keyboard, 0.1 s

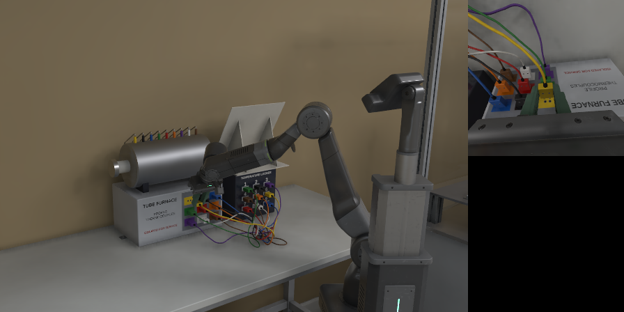R -119 630 1744, -29 87 40, -82 0 -58, 24. Base. Camera 781, 0 25 97, 100 -1 0

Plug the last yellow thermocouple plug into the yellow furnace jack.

> a2 f1 w3 x24
